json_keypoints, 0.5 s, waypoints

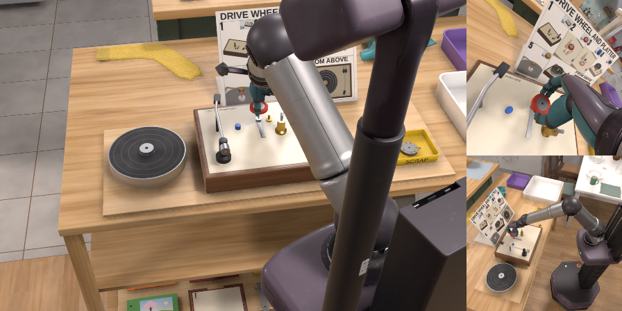R 632 -130 139, 0 0 -100, 81 -59 0, 42, tips 15 18 124, 23 75 125, 6 76 125, -10 43 56, -22 42 51. Base. Camera -392 533 1112, 63 -36 -69, -50 -87 0
{"arm": {"points": [632.6, -130.3, 259.2, 607.0, -111.8, 139.4, 657.3, -148.3, 139.1], "thumb": [15.1, 18.4, 124.2], "index": [23.4, 75.0, 125.2], "middle": [6.2, 76.0, 125.0], "ring": [-10.3, 43.0, 55.9], "little": [-21.9, 42.1, 50.7]}, "base": [0.0, 0.0, 0.000]}

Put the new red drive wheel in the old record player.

{"arm": {"points": [632.8, -128.8, 247.7, 613.2, -114.9, 127.7, 651.7, -142.5, 127.6], "thumb": [16.0, 34.3, 121.3], "index": [22.4, 68.9, 124.2], "middle": [6.2, 66.6, 122.3], "ring": [-10.4, 43.2, 56.0], "little": [-22.0, 41.7, 51.0]}, "base": [0.1, -0.1, 0.000]}
